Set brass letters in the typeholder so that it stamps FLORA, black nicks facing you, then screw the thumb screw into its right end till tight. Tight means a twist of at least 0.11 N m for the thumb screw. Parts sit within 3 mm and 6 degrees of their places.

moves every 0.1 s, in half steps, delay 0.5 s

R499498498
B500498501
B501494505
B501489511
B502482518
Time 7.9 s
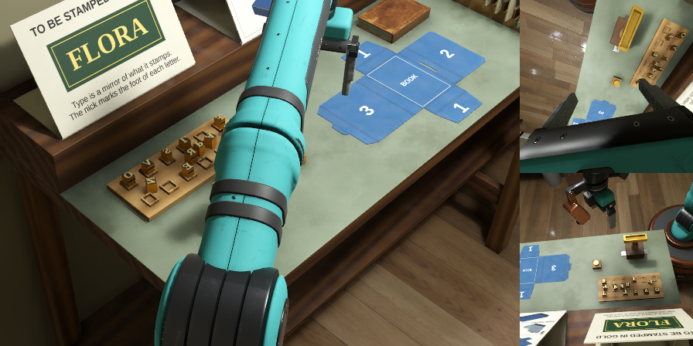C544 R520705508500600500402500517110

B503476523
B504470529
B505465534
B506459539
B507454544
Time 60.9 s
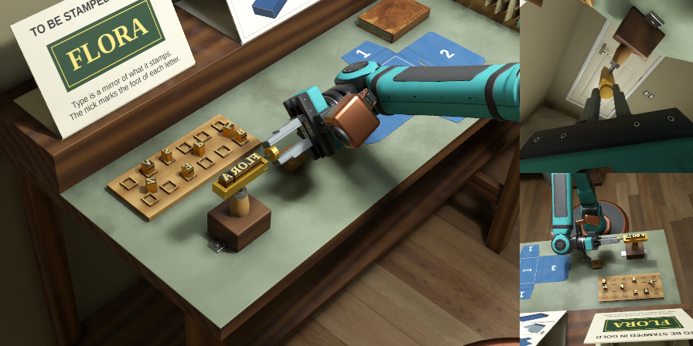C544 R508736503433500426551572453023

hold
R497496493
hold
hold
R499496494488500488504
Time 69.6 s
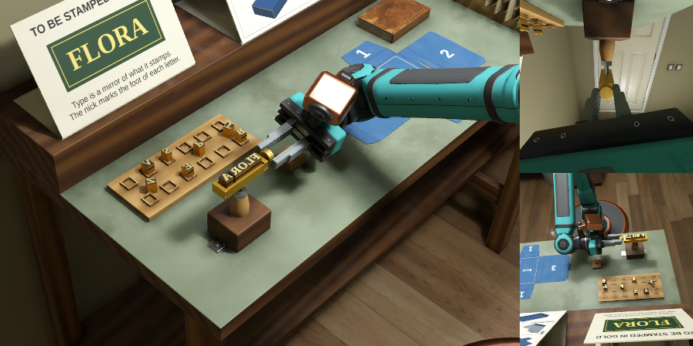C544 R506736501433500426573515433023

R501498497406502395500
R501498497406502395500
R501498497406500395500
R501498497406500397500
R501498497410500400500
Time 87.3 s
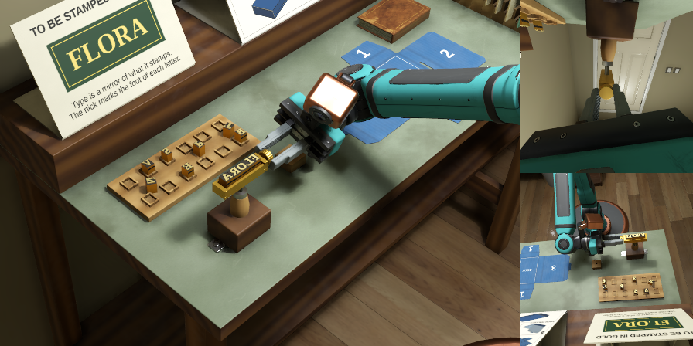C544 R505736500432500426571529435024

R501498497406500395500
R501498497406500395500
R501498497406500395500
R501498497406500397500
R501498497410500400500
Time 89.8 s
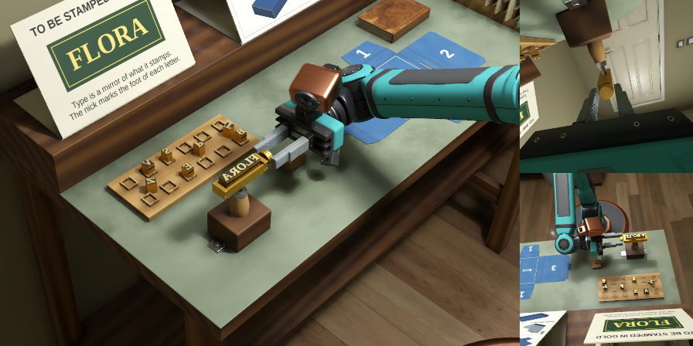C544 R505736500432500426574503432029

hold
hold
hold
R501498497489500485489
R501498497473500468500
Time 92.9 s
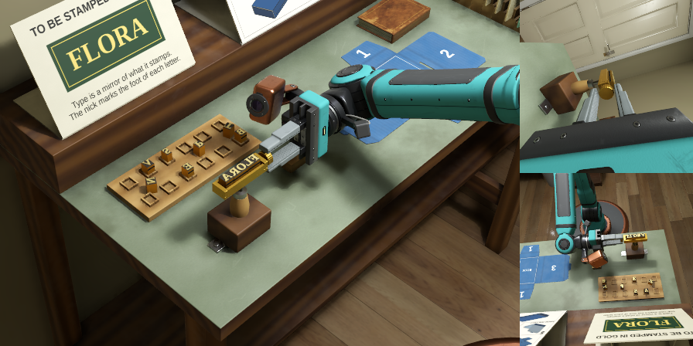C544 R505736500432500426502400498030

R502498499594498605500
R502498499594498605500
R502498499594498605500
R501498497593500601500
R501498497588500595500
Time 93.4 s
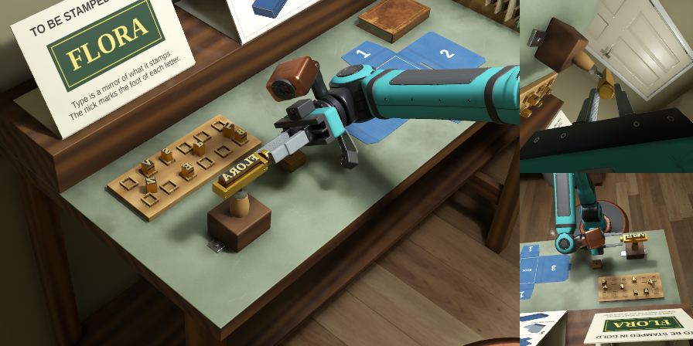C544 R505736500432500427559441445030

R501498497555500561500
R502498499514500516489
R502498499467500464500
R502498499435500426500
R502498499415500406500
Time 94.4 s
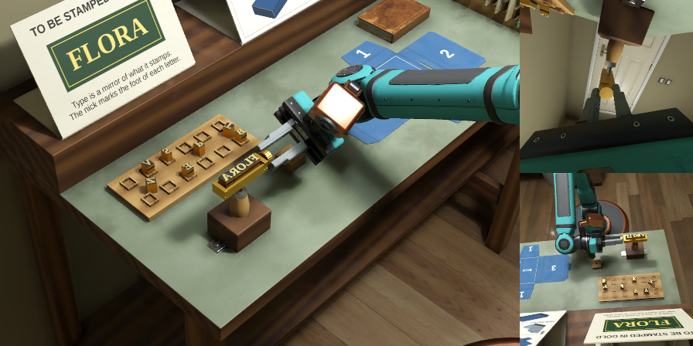C544 R505736500432500426565546440024

R501498497404500396500
R501498497404500396500
R502498499406500395500
R502498499406500395500
R504498498406500397500
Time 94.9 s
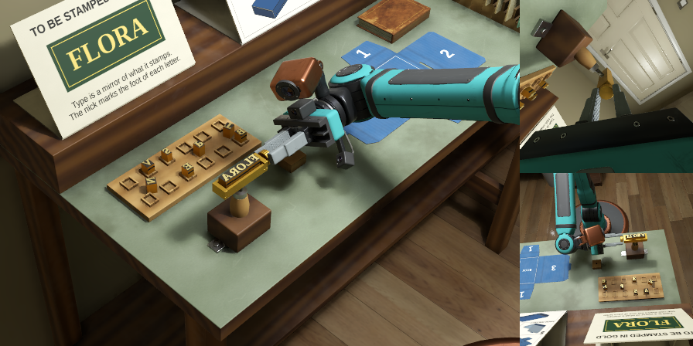C544 R505736500433500426560442445024

R503498497410500400500
R504498498425500415500
R504498498462500458500
R504498498507500506515
R504496498549500552506
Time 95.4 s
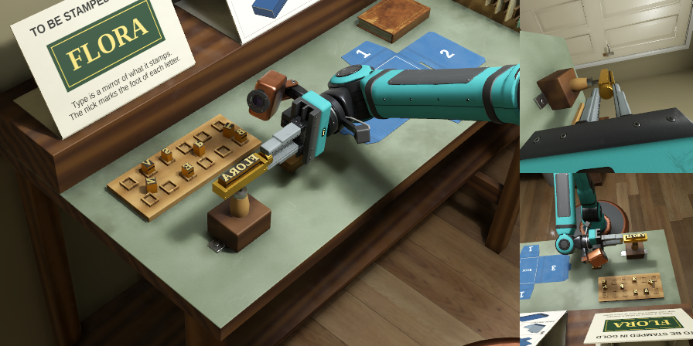C544 R505736500433500426496400504024

R502496499576500582500
R501498497589500598500
R499498498594500603500
R501498497596500604500
R502498499596500604500
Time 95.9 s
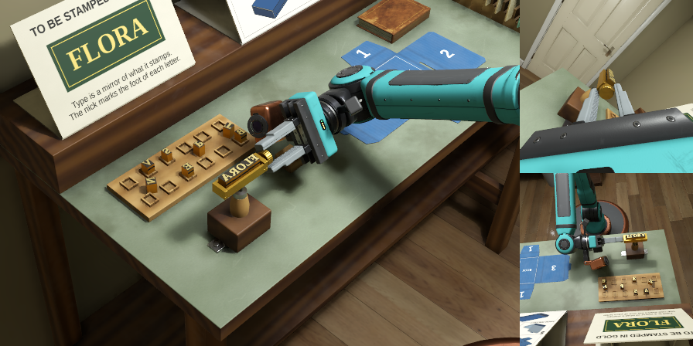C544 R505736500432500426462414535038

R502498499596500604500
R502498499594500605500
R501498497594498605500
R501498497594498605500
R501498497596500604500
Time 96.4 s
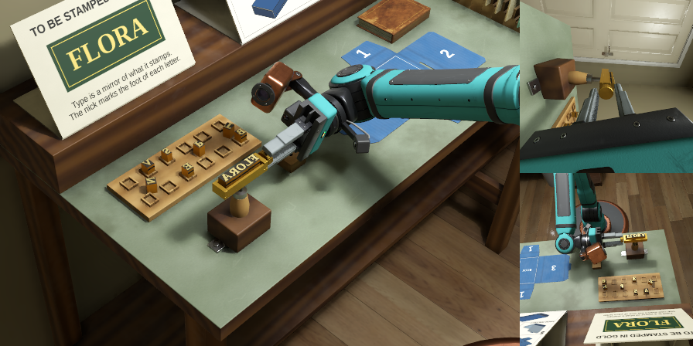C544 R505736500432500426528408474030

R502498499596500604500
R502498499594500603500
R502498499589498598500
R502498499571498576500
R501498497543500547500
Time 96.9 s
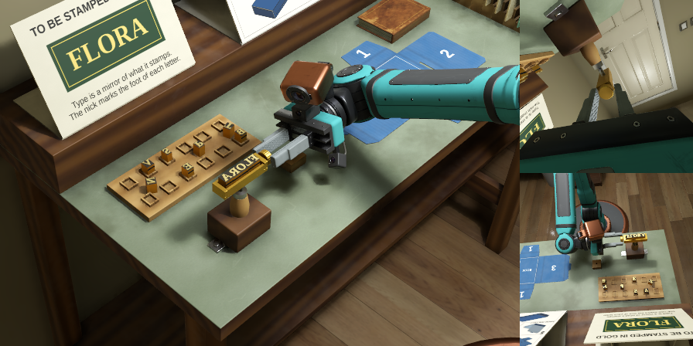C544 R505736500432500426573483433030

hold
hold
hold
R502498499
R502498499498500496489
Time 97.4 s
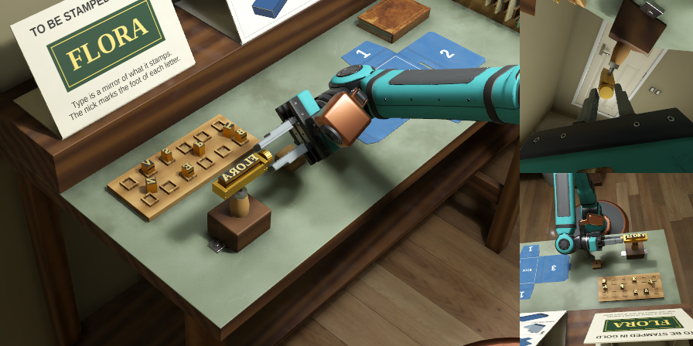C544 R505736500433500426555567450030

R502498499486500484500
R502498499470500467500
R502498499446500441500
R502498499424500418493
R501498497411500404504
R501498497406500397500
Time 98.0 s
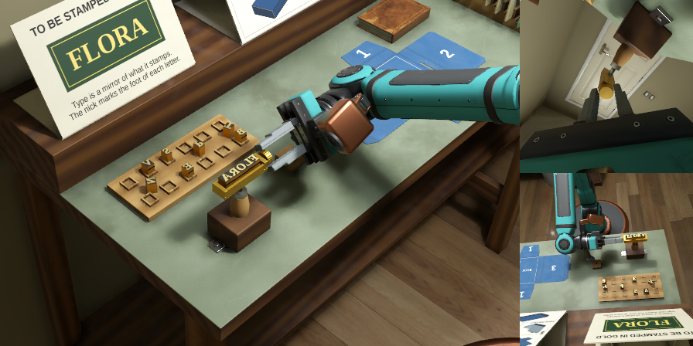C544 R505736500432500426551572453024

R501498497406500397500
R501498497406500395500
R501498497406500395500
R501498497404500396500
R501498497404500396500
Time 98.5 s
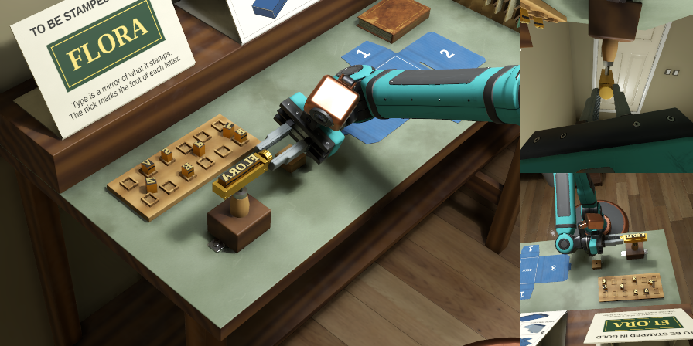C544 R505736500432500426572523434023

R501498497404500396500
R501498497406500395500
R503498497406500395500
R503498497407500399500
R503498497411500402500
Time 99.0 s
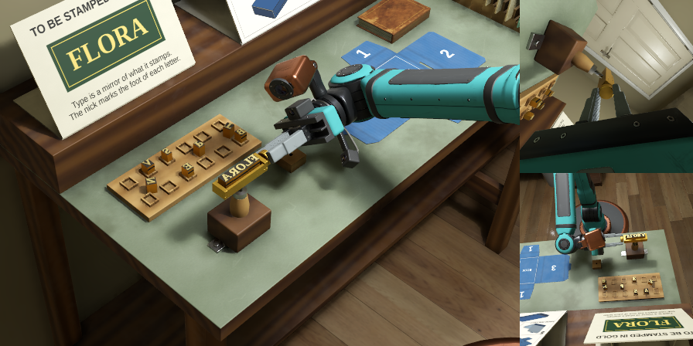C544 R505736500432500426553430452023

R501498497428500420500
R502498499456500450500
R500498500479500477500
hold
hold
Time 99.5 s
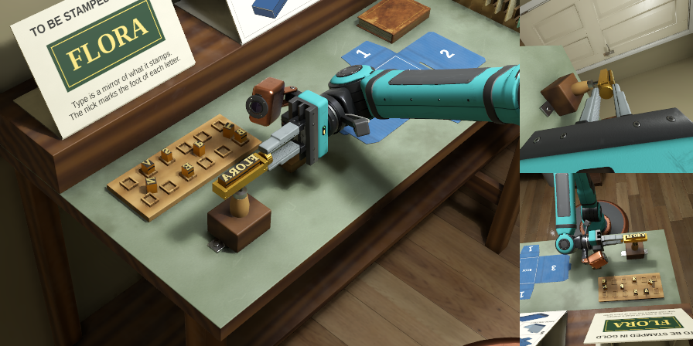C544 R505736500432500426485402514024

R501498497
R501498497503500501514
R501498497512500512506
R502498499525500526500
R502498499548500553500
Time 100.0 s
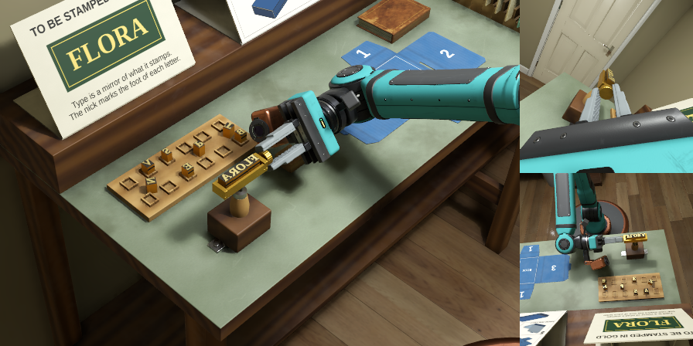C544 R505736500432500426453423543023

R502498499568500575500
R502498499583500590500
R502498499589500596500
R502498499589500598500
R501498497589500596500
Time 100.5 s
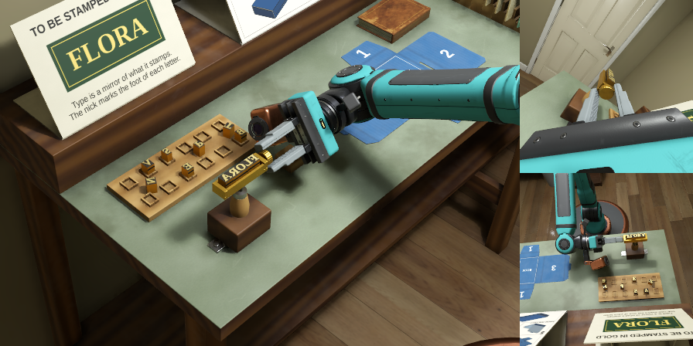C544 R505736500432500426457419539029

R501498497585500594500
R501498497576500582500
R502498499543500547500
R502498499504500505489
R502498499463500460500
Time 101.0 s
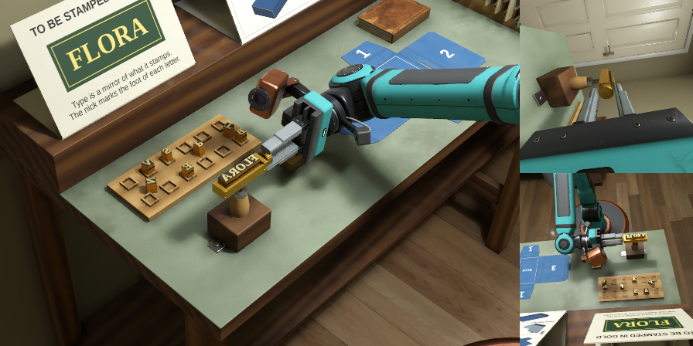C544 R505736500432500426514402487029

R501498497434500429500
R501498497417500412500
R501498497412500405493
R501498497415500406500
R501498497423500416500
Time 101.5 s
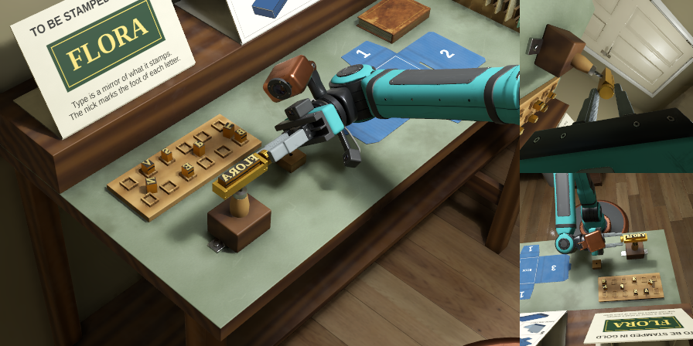C544 R505736500432500427554432450024

R500498496447500440500
hold
hold
hold
hold
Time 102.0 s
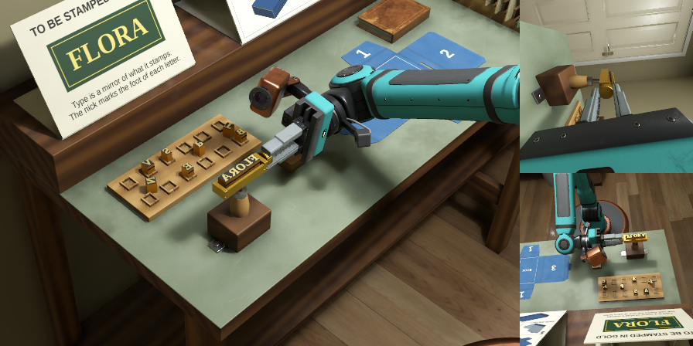C544 R505736500432500426504400497024

hold
R499498498491500489500
R499498498479500477500
R498498496463500460500
R500498496453500449500
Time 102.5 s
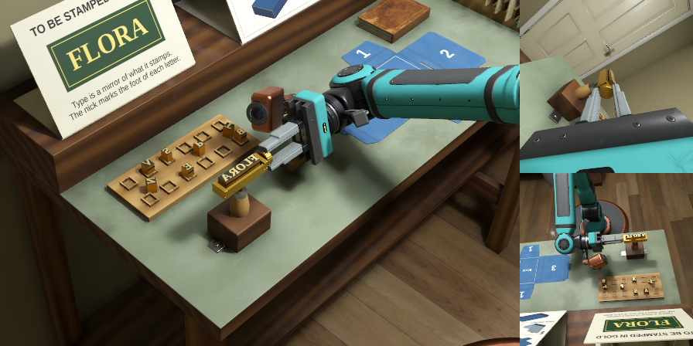C544 R505736500432500426478405520023

R500498496462500458500
hold
hold
hold
hold
R510498507500500500522
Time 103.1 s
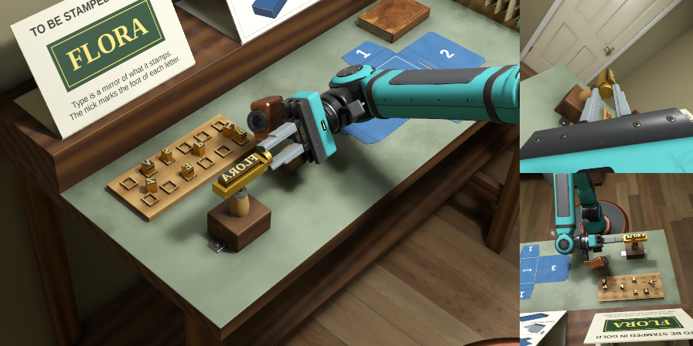C544 R505736500432500426462415536023

R521494519
R536480537
R544460546
R542438541
R533424531
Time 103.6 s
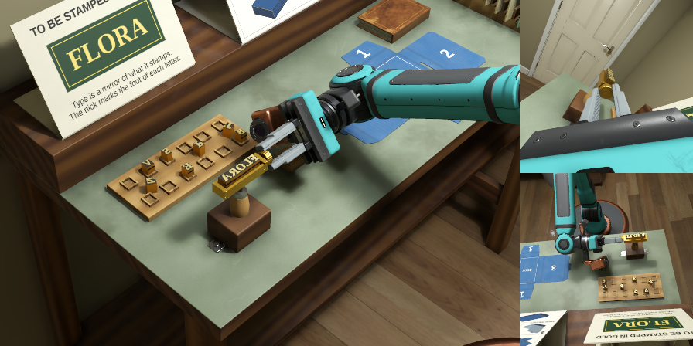C544 R505736500432500426453423544023

R521430519
R514444511
R509466505
hold
hold
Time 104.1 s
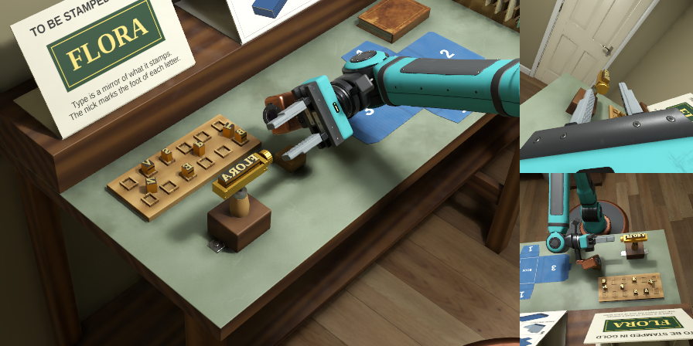C544 R511731507432500426453423544045

hold
hold
hold
hold
hold
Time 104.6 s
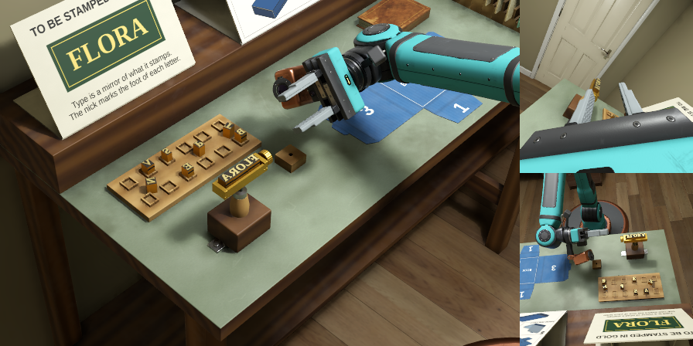C544 R514721510432500426453423544045

hold
hold
hold
hold
hold
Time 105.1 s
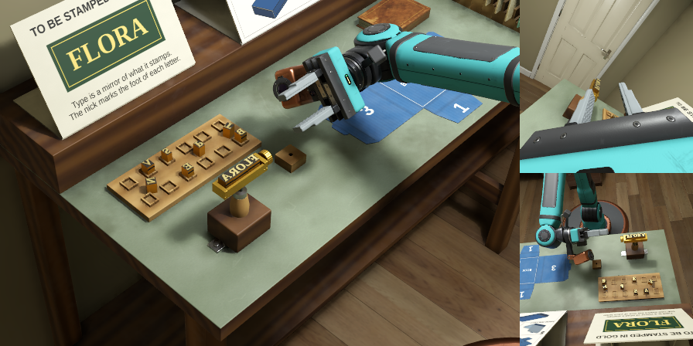C544 R514721510432500426453423544045

hold
hold
hold
hold
hold
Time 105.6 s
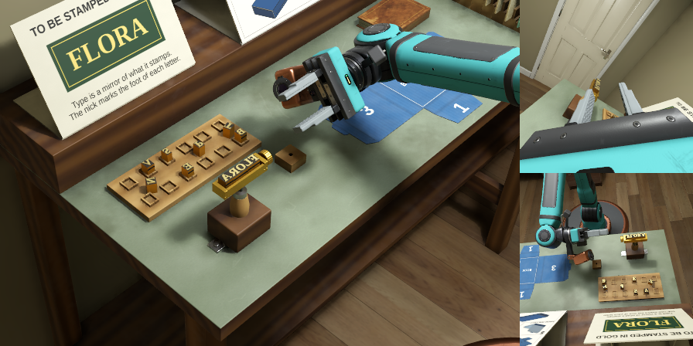C544 R514721510432500426453423544045

done
